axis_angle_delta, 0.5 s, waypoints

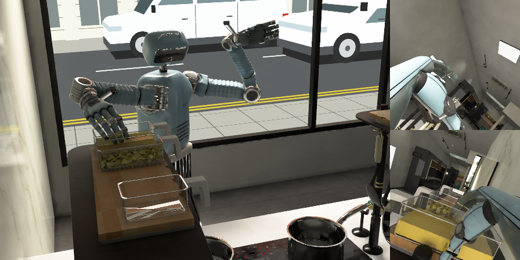R 345 -754 605, 47 4 -88, 70 -63 34, 97, tips 16 32 127, 25 146 128, 6 146 127, -11 146 122, -28 150 106. L 429 121 815, 27 -96 7, -91 -28 -29, 108, tips 16 -23 126, 25 -155 127, 7 -155 127, -11 -156 122, -28 -156 103. Camera 1171 -1759 1050, -47 82 -32, 87 49 -3

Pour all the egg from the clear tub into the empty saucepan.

right position: 0.0 0.0 0.0; rotation: 0.58 0.80 0.11 0.2; gripper: 8.6; thumb: 0.0 0.2 0.0; index: 0.0 -0.9 0.0; middle: 0.0 -0.9 0.0; ring: 0.0 -0.9 0.0; little: 0.0 0.0 0.1
left position: 0.0 0.0 0.0
